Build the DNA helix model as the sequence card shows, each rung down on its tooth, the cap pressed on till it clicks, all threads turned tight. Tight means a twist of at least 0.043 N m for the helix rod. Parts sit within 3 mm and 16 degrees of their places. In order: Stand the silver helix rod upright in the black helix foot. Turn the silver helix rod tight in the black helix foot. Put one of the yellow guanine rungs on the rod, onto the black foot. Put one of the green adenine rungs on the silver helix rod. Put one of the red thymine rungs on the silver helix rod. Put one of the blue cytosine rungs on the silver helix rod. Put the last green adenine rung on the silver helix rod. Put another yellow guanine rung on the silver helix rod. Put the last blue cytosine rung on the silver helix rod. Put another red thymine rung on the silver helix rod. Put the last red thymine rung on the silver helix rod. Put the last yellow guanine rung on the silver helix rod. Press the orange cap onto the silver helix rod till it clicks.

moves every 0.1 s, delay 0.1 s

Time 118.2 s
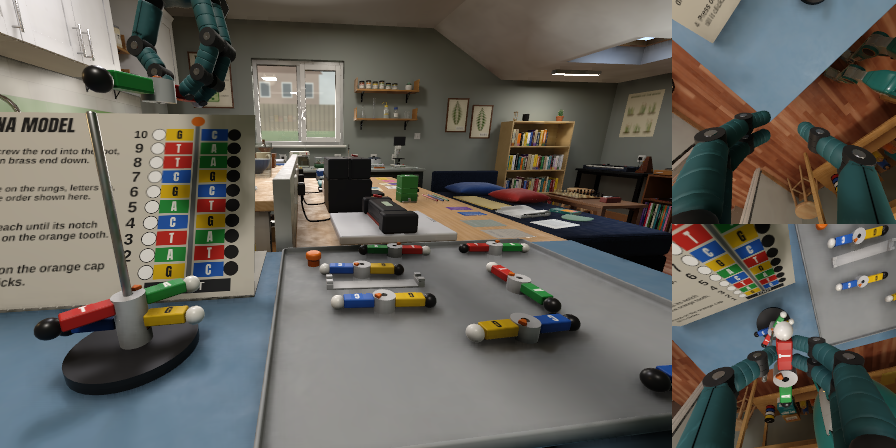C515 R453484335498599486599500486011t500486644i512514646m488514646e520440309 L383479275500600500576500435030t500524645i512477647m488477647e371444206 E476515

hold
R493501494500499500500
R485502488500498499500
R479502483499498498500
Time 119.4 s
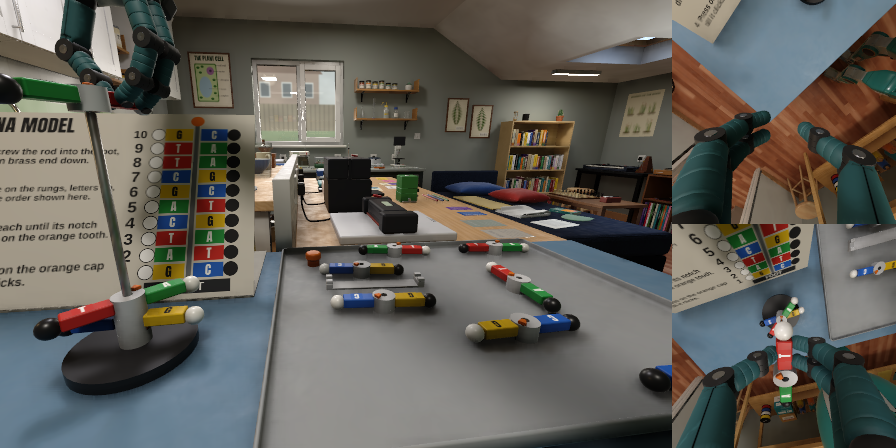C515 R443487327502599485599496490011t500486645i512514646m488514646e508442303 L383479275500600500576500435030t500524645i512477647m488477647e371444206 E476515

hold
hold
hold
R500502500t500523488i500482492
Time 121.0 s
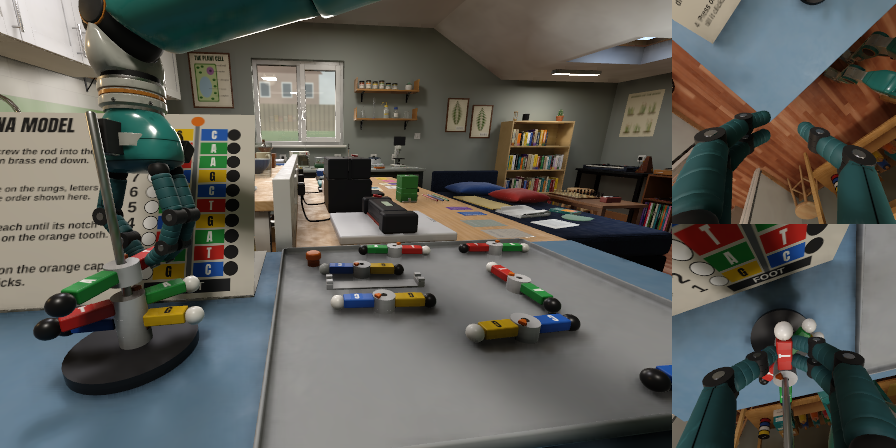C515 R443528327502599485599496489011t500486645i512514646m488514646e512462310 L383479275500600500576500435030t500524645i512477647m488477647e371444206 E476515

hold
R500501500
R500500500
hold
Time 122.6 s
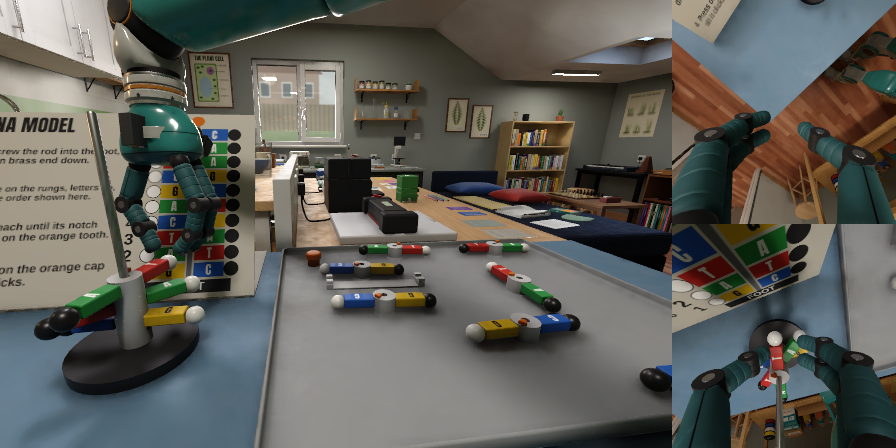C515 R448524333501599485598496482029t500476645i512522646m488523646e514461311 L383479275500600500576500435030t500524645i512477647m488477647e371444206 E476515

R558488515500529501500
R563494509500532501500
R564498504500533501500
R564501501500534501500e572486500
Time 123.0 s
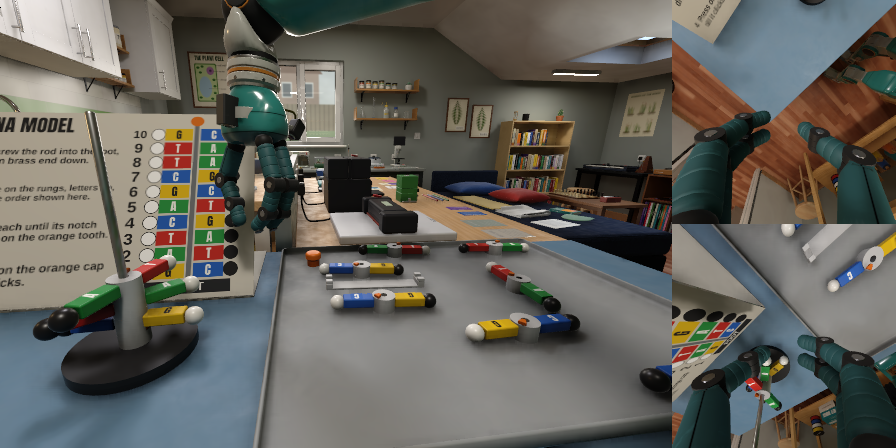C515 R472520339493599487581498442029t500476645i512523646m488523646e542454320 L383479275500600500576500435030t500524645i512477647m488477647e371444206 E476515

R564504499500534501500e568486493
R564507498500534500500
R563512498500533500500
R560517498500532500500
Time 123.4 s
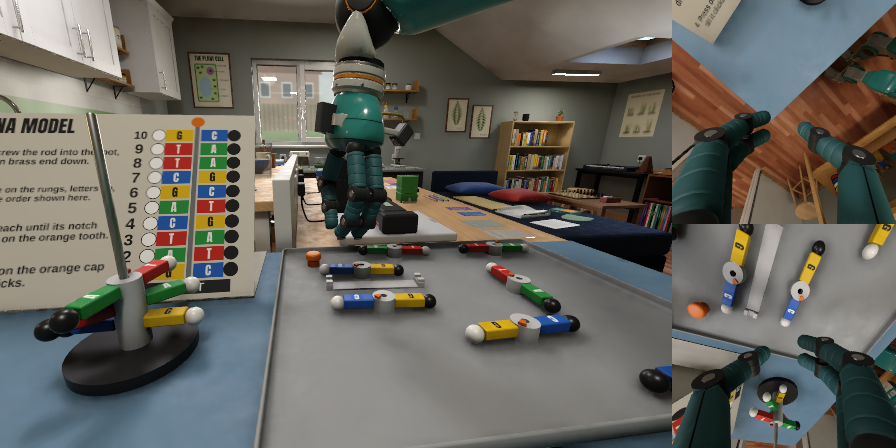C515 R499522339487599493542499409029t500476645i512523646m488523646e572448318 L383480275500600500576500435030t500524645i512477647m488477647e371444205 E476515

R551522498500527500500
R537528499500520500500
R522526500500512500500
R510520500500505499500
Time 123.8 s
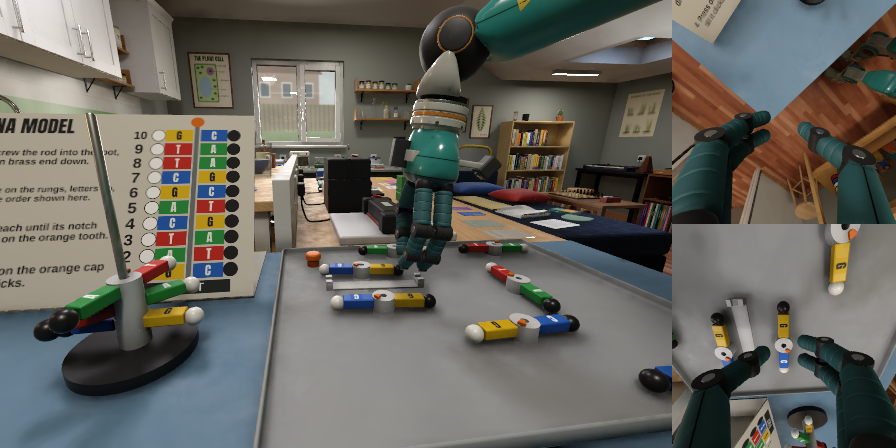C515 R519533339485599499507500400029t500476645i512523646m488523646e592450311 L383480275500600500576500435030t500524645i512477647m488477647e371444206 E476515

R503512500
R500505500500500500500
R500501500
hold
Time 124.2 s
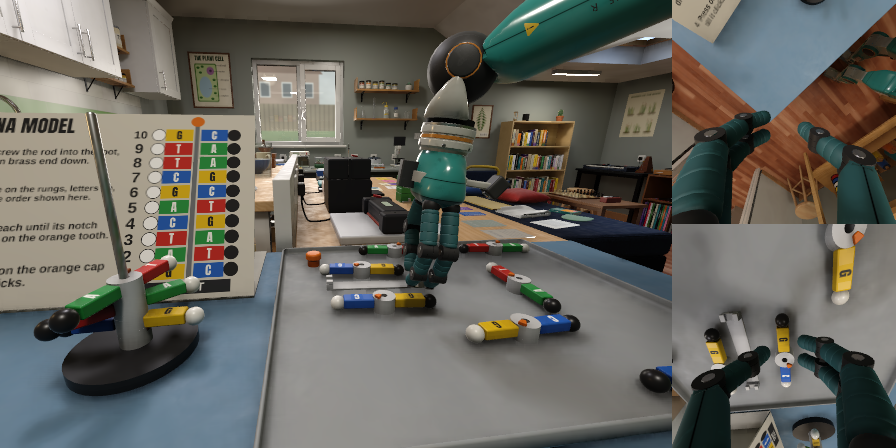C515 R520537339486599499505500400029t500476645i512523646m488523646e593452311 L383480275500600500576500435030t500524645i512477647m488477647e371444206 E476515

hold
R499504500t500501500i500499500m500499500
R499509501t500506499i500495499m500495499
R499517501t500502500i500498500m500499500
R498521501500500499500t500507498i500494499m500494499e491506506
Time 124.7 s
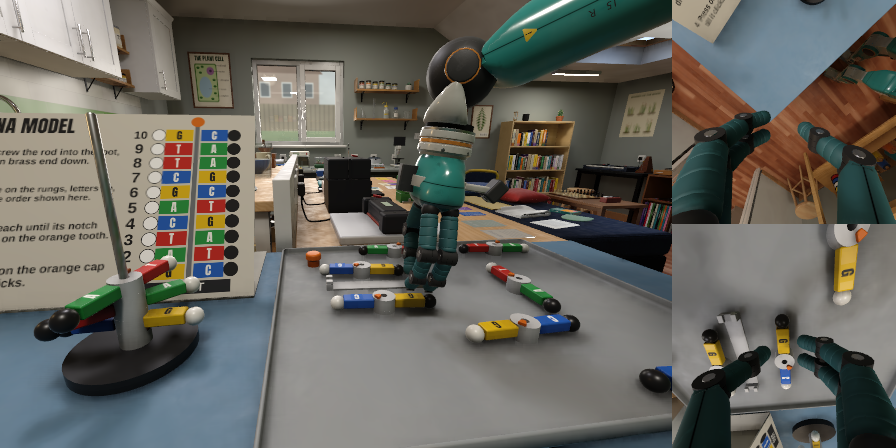C515 R520539339486599499505500400027t500477645i512522646m488522646e593453311 L383480275500600500576500435030t500524645i512477647m488477647e371444206 E476515

R499518500t500501500i500499500m500499500
R499511500t500499501i500501501m500500501
R501506500i500502501m500502501
R500502500
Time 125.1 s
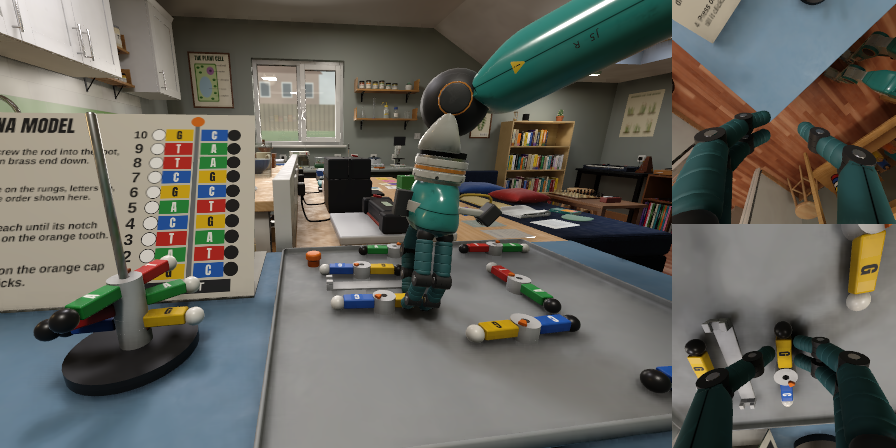C515 R520546339487599499505500400021t500481644i512519646m488519646e590455313 L383480275500600500576500435030t500524645i512477647m488477647e371444205 E476515

hold
Rt500499500
Rt500504500i500495500m500496500
Rt500505500m500495500
Ri500494500m500495500
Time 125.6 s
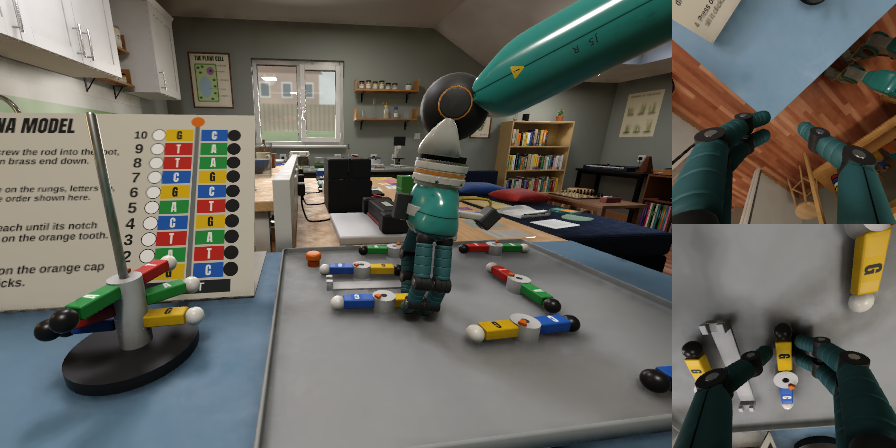C515 R520547339487599499505500400023t500479645i512519647m488520647e590455313 L383480275500600500576500435030t500524645i512477647m488477647e371444206 E476515

Rt500505500i500494500m500495500
Rt500501500i500494500m500495500
Ri500498499m500499499
Rt500510496i500492497m500493497
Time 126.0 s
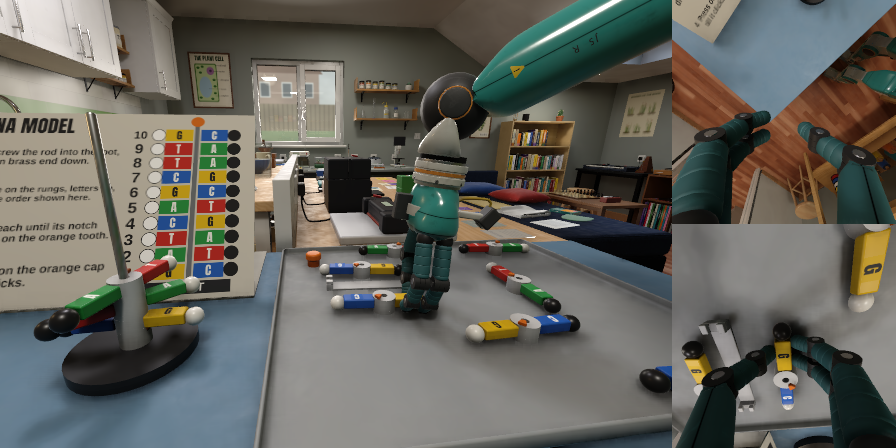C515 R520547339486599499505500400014t500483646i512514648m488515647e590455313 L383480275500600500576500435030t500524645i512477647m488477647e371444206 E476515

Rt500521490i500486493m500487494
R500499500t500527486i500481491m500481492
R500493500500501500500t500525487
R499484500i500480491m500481492
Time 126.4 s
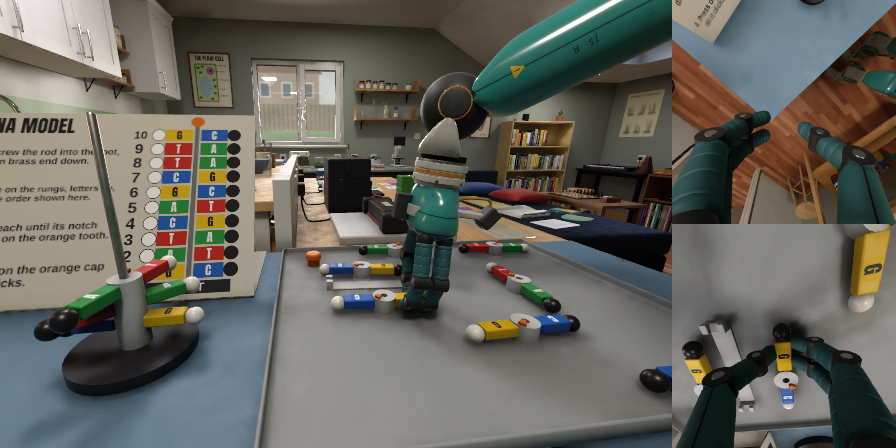C515 R520546339487599499505500400011t500485645i512513647m488514646e590455313 L383480275500600500576500435030t500524645i512477647m488477647e371444206 E476515

R495470498500503500500
R490458494500505500500
R481447489500510500500
R473443485500515500500e490475498
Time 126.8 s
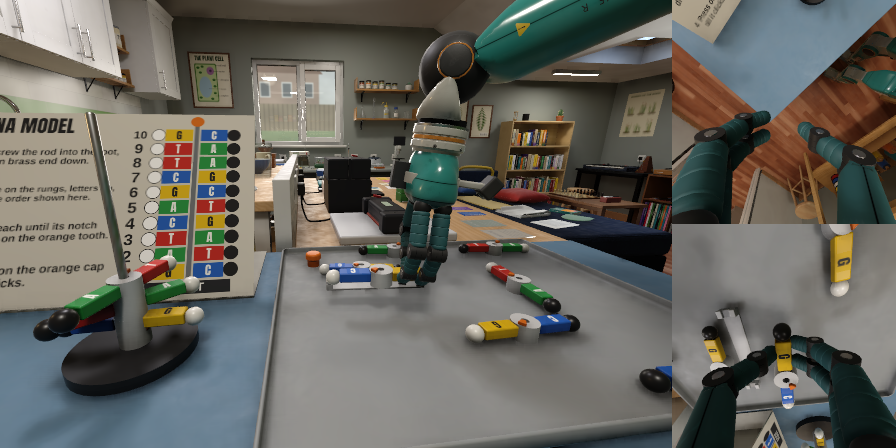C515 R518534338486599500501500400011t500486645i512513647m488514646e591451311 L383479275500600500576500435030t500524645i512477647m488477647e371444205 E476515

R464444481500520501500e480473501
R459449478499523500500e474473503
R454453475499525500500
R451456474500527500500
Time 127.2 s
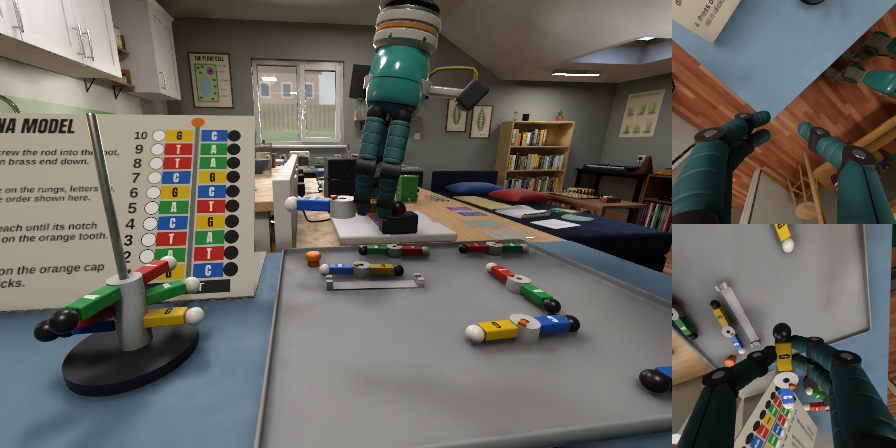C515 R504511330487599504473500404011t500486645i512513647m488514646e584440311 L383480275500600500576500435030t500524645i512477647m488477647e371444206 E476515

R449459472500528500500
R447462471500528501500e448473497
R445467471500527501500e444471491
R444472470500525501500
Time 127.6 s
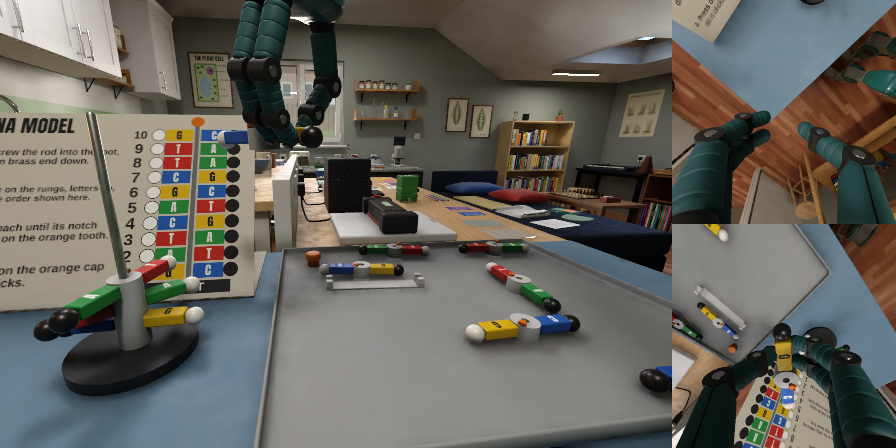C515 R482493318490599509437501422011t500486645i512513647m488514646e563428312 L383480275500600500576500435030t500524645i512477647m488477647e371444206 E476515

R442478468500522501500
R442485468500518501500
R447493471500513500500
R455500476500508500500
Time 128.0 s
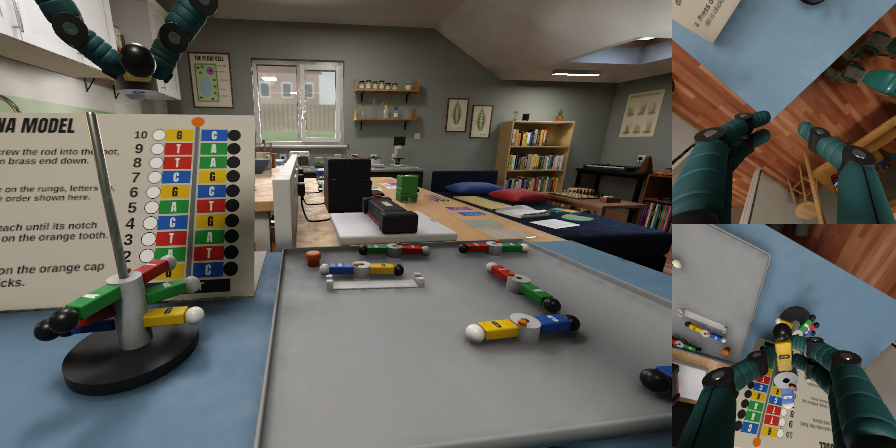C515 R458483304493599512415500447011t500486645i512513647m488514646e537420305 L383479275500600500576500435030t500524645i512477647m488477647e371444206 E476515

R469504483500504501500
R482504491
R492502496
hold
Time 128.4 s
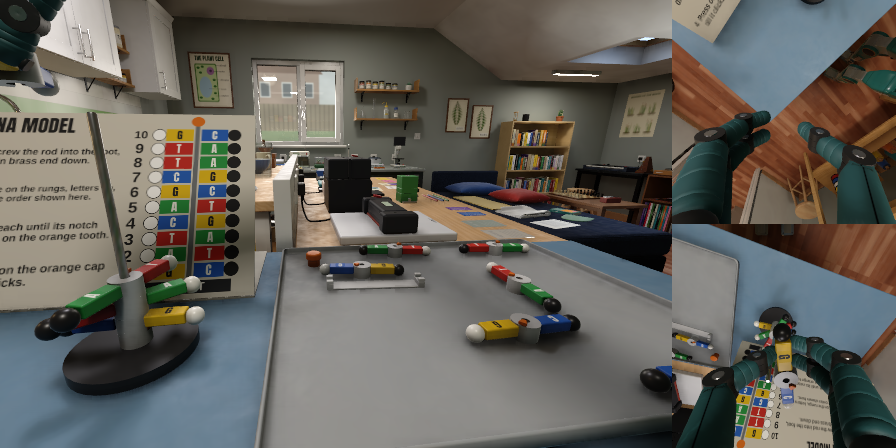C515 R444484296494599513411501454011t500486645i512513647m488514646e522420299 L383480275500600500576500435030t500524645i512477647m488477647e371444206 E476515

hold
hold
R503501510499500501500
R506502520499500502500
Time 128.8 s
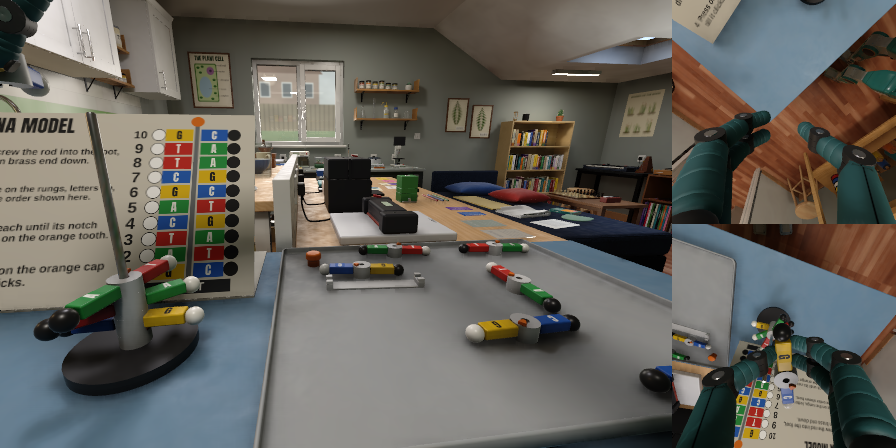C515 R443484296493599512412500453011t500486645i512513647m488514646e521420299 L383479275500600500576500435030t500524645i512477647m488477647e371444206 E476515

R508503527499501502500
R508502526499500502500
R506502521499500501500
R504501514499500501500
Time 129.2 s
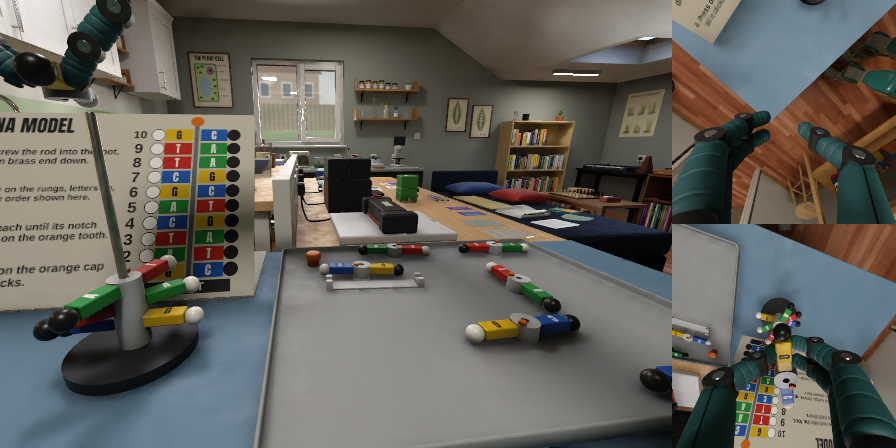C515 R446485307490599511411496454011t500486645i512513647m488514646e526423303 L383479275500600500576500435030t500524645i512477647m488477647e371444205 E476515

R502504506
R500506502
R500509500
R500511500
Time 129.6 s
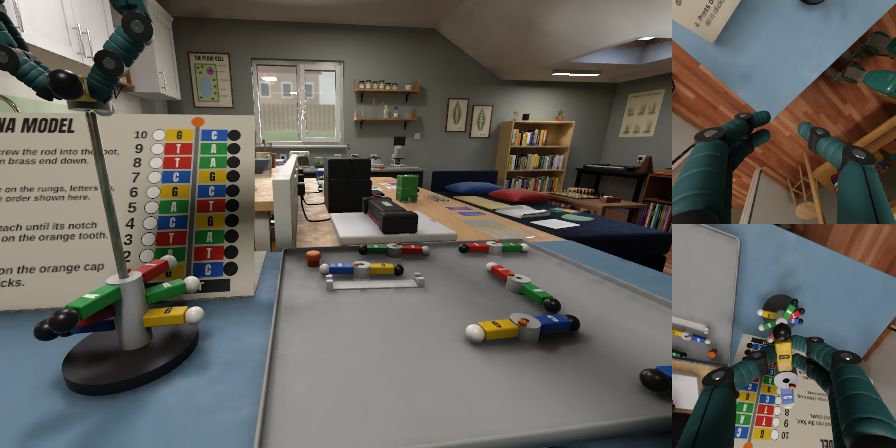C515 R446487309490599510411496454011t500486645i512513647m488514646e528425305 L383479275500600500576500435030t500524645i512477647m488477647e371444206 E476515

R500508500
hold
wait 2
R500504500
R500509500
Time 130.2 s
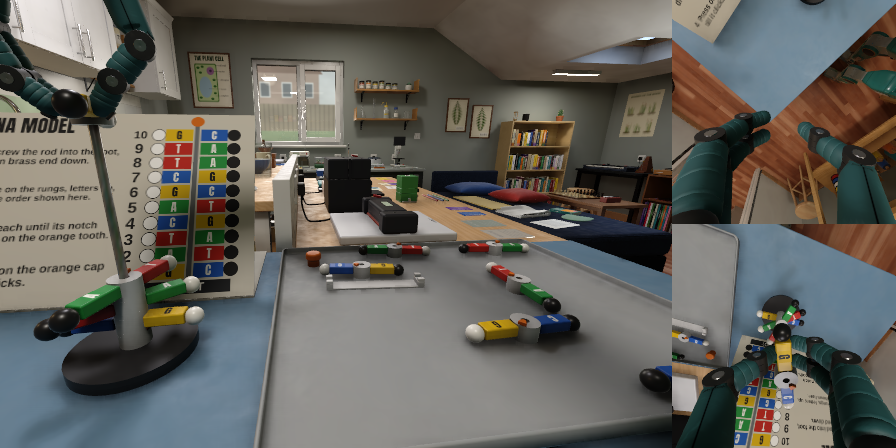C515 R446490309490599510411496454011t500486645i512513647m488514646e527426305 L383479275500600500576500435030t500524645i512477647m488477647e371444206 E476515

R500518500
R500525500
R500535500
R500543500
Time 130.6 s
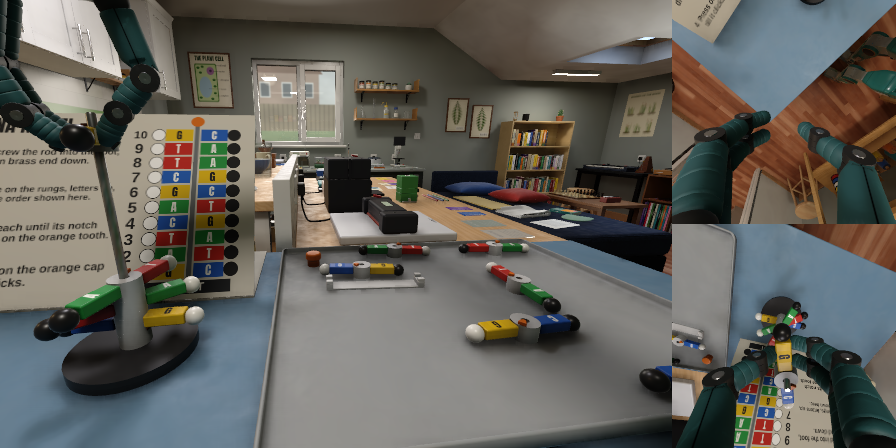C515 R446497309490599510411496454011t500486645i512513647m488514646e527429307 L383479275500600500576500435030t500524645i512477647m488477647e371444206 E476515

R500547500
R500545500
R500538500
R501530500
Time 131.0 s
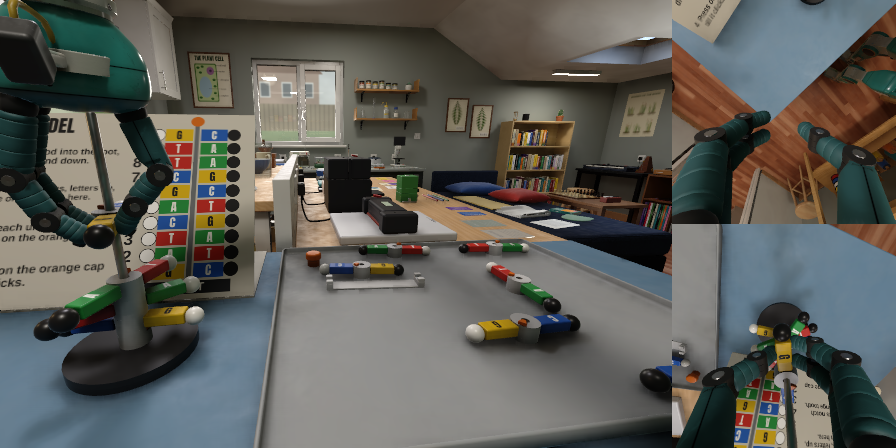C515 R446516309490599510411496454011t500486645i512513647m488514646e524437310 L383480275500600500576500435030t500524645i512477647m488477647e371444206 E476515

R501520500
R500513500
hold
hold
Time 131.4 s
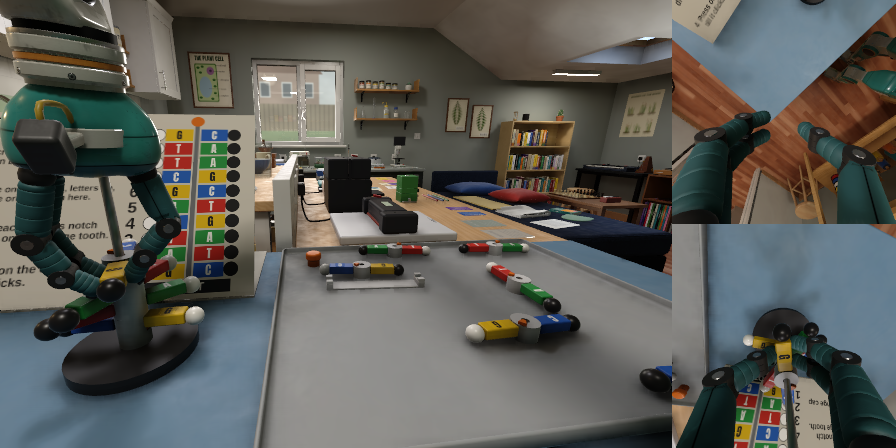C515 R446526309490599510411495454011t500486645i512513647m488514646e523442311 L383479275500600500576500435030t500524645i512477647m488477647e371444206 E476515

R501500500
hold
R500500500t500518492i500485494m500485494
Rt500506497i500495498m500495498
R500499500t500499500i500501500m500501500
R500498500t500498500i500502500m500502500
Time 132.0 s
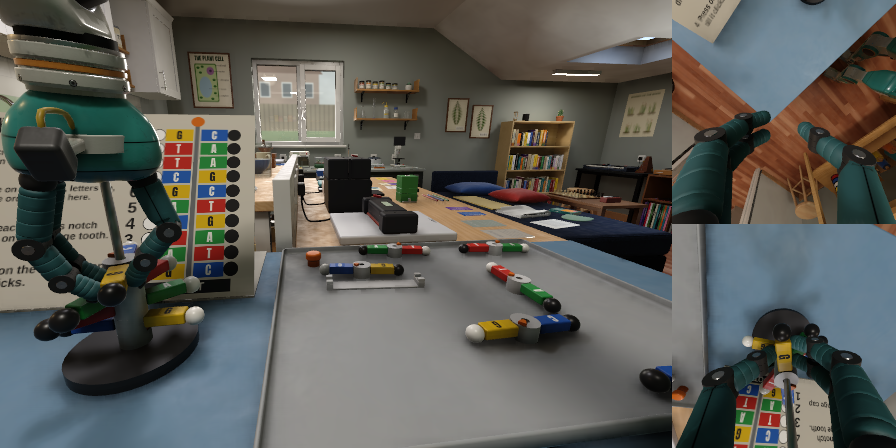C515 R447526309490599510411495454011t500485645i512513647m488514646e523442311 L383479275500600500576500435030t500524645i512477647m488477647e371444206 E476515

Rt500497500i500503500m500503500
R500498500t500496500i500504500m500504500
R501498499t500493500i500508500m500507500
R503495496500499500500t500495500
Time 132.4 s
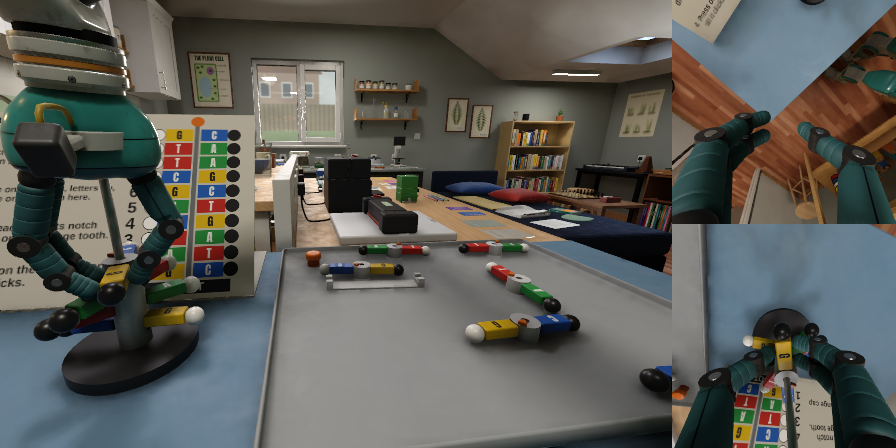C515 R447525309490599510411495454018t500482645i512517647m488517647e523442311 L383479275500600500576500435030t500524645i512477647m488477647e371444206 E476515

R508491494500496500500i500504500m500504500
R520486497500486499500
R532484503500475499500
R541486512500465500500
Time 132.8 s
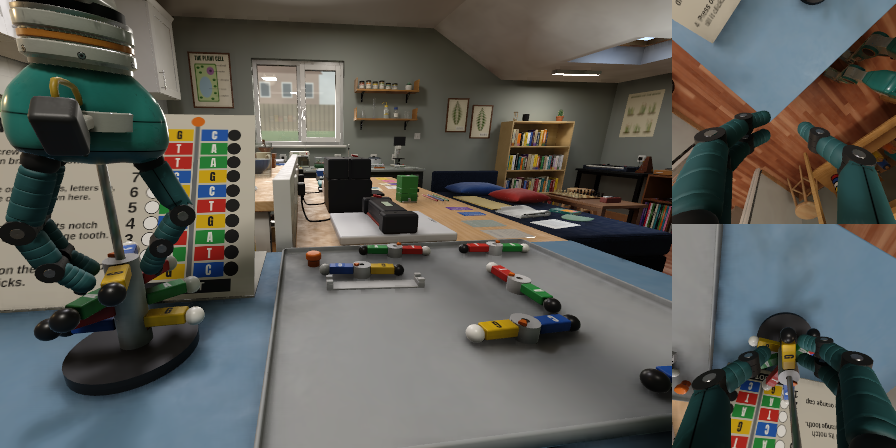C515 R451522308490599509416496446029t500477645i512523647m488523647e528439312 L383480275500600500576500435030t500524645i512477647m488477647e371444206 E476515

R546491520500458500500
R547494525500455499500
R546497528500454499500
R544498529500453499500
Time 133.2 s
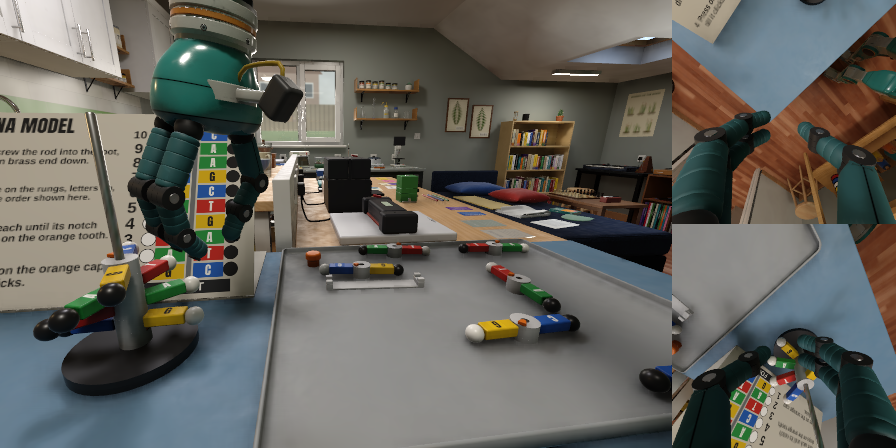C515 R469517315486599502460496408029t500477645i512523647m488523647e550440317 L383479275500600500576500435030t500524645i512477647m488477647e371444206 E476515

R544500530501454499500t500499501e538511500
R544500531501454499500e533509498
R543501532500454499500e526510498
R542502533500453500500e522511498
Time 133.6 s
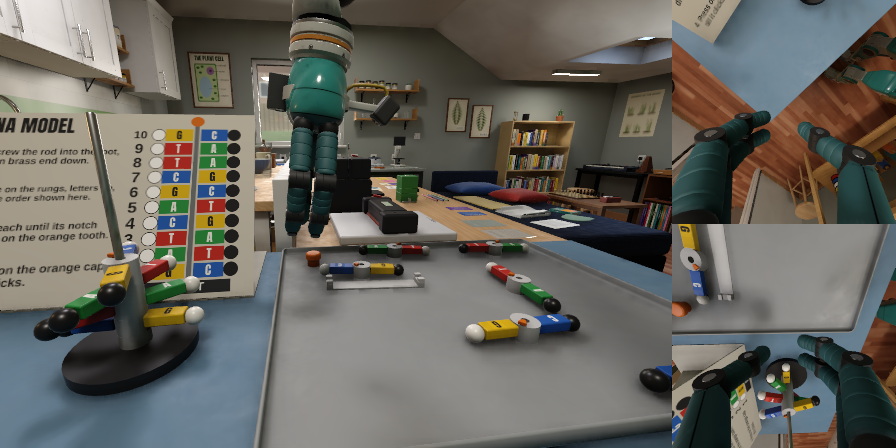C515 R488516328488599493527497404030t500476646i512523647m488523647e568445318 L383479275500600500576500435030t500524645i512477647m488477647e371444206 E476515

R542502533500453500500e518510498
R542502533501453500500e513509499
R541503533501454500500e511509499
R541504533500454500500e508508499
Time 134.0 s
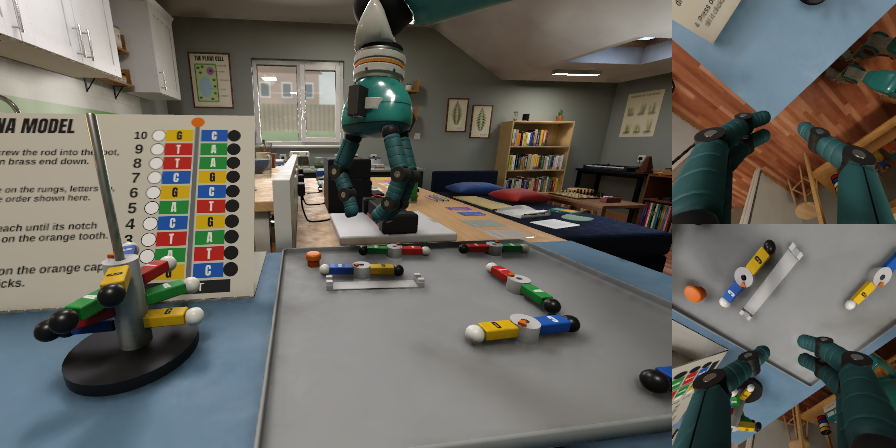C515 R507517343494599487582497443030t500476646i512523647m488523647e577450317 L383480275500600500576500435030t500524645i512477647m488477647e371444205 E476515

R542504533500453500500
R542504534500454500500
R542505533500454500500
R541506533500454500500
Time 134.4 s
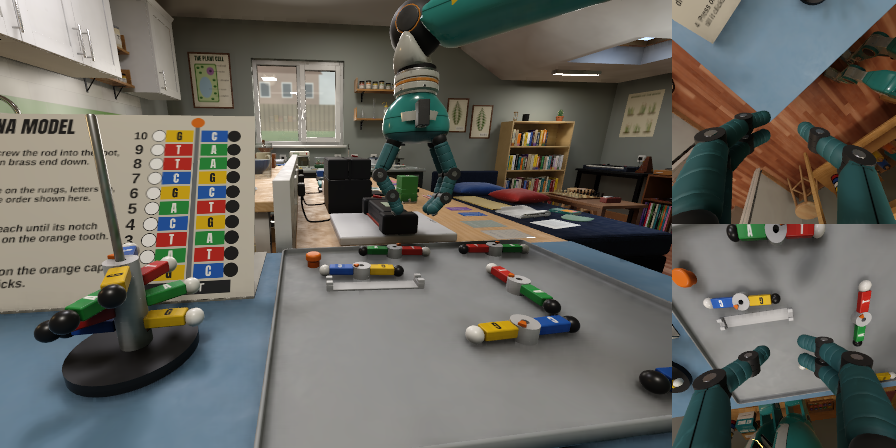C515 R525519357503599486600498507030t500476646i512523647m488523647e580454317 L383480275500600500576500435030t500524645i512477647m488477647e371444205 E476515

R541507533500454500500
R542509533500454500500
R542510533500454500500
R542513533500454500500
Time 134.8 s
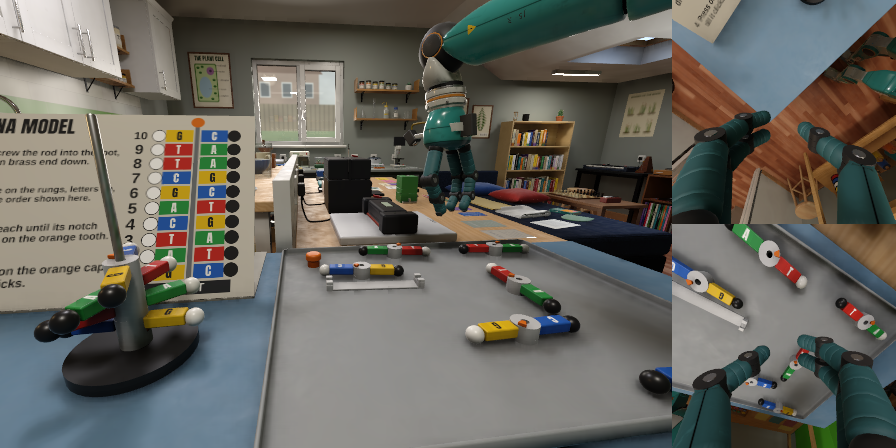C515 R543522372510599490573500568030t500476646i512523647m488523647e580457317 L383480275500600500576500435030t500524645i512477647m488477647e371444205 E476515

R540516532500455499500
R535520528500460499500
R528523522500468499500
R517521513500480500500
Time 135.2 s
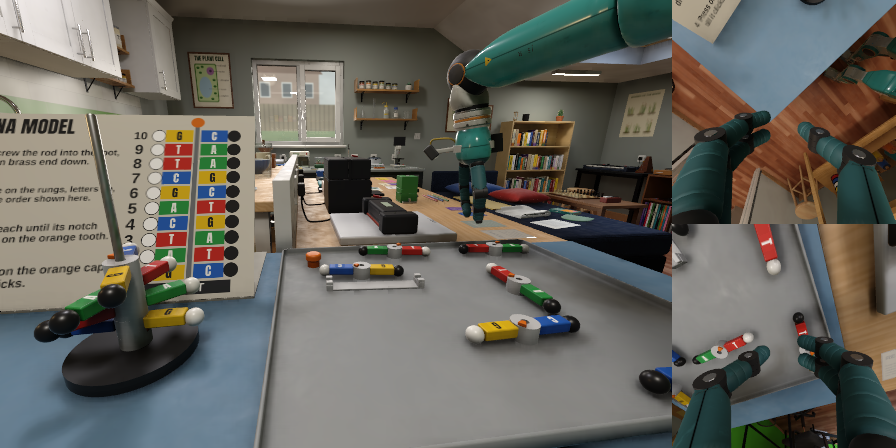C515 R560529386514599497518500598030t500476646i512523647m488523647e579463318 L383480275500600500576500435030t500524645i512477647m488477647e371444205 E476515

R508516506500491500500
R502509502500497500500
hold
hold
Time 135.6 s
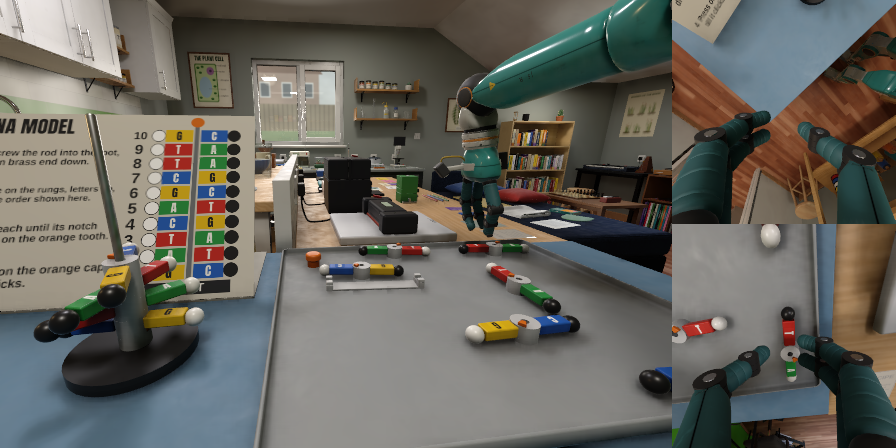C515 R564536390514599499499501600030t500476646i512523647m488523647e577468319 L383480275500600500576500435030t500524645i512477647m488477647e371444205 E476515

hold
R500504502t500502500i500499500m500499500
R499510503501499500500t500505498i500496499m500497499
R498518503t500502500i500498500m500497500
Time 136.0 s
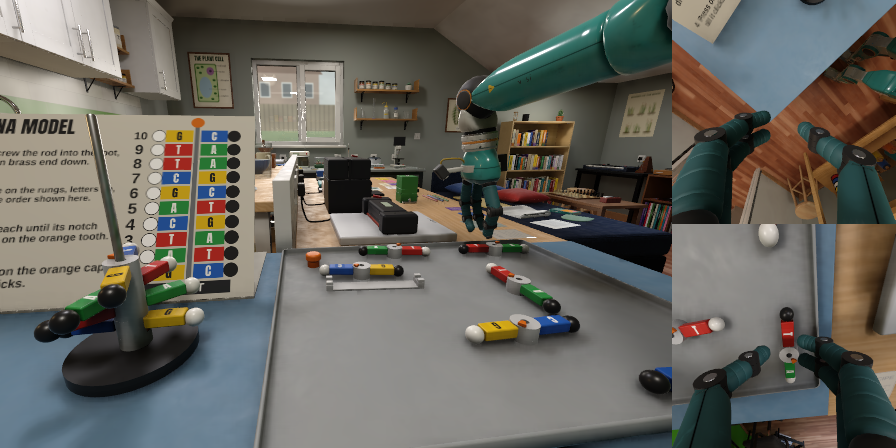C515 R564538390514599500499500600029t500477646i512522647m488523647e577468319 L383480275500600500576500435030t500524645i512477647m488477647e371444205 E476515

R498523503t500504499i500497499m500497499
R499520503t500499500i500499500m500499500
R500513502i500501500
R500506501i500501500
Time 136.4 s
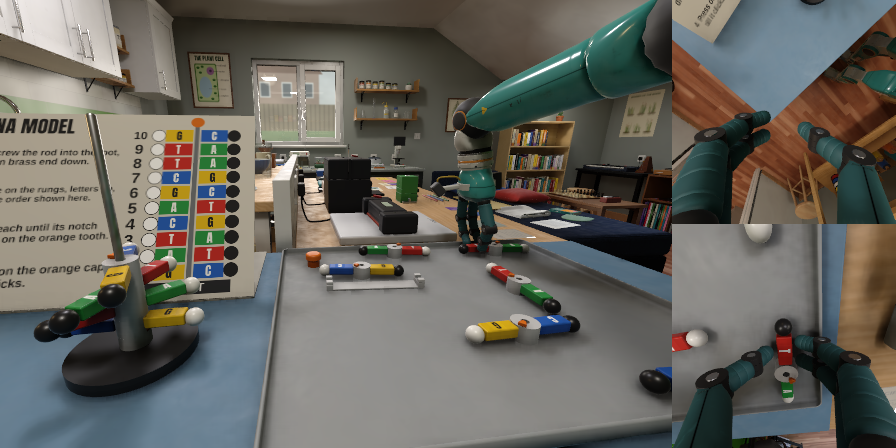C515 R564546391514599500498500600023t500479645i512520646m488520646e574473320 L383480275500600500576500435030t500524645i512477647m488477647e371444205 E476515

hold
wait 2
Rt500504500i500495500m500496500
hold
Rm500496500
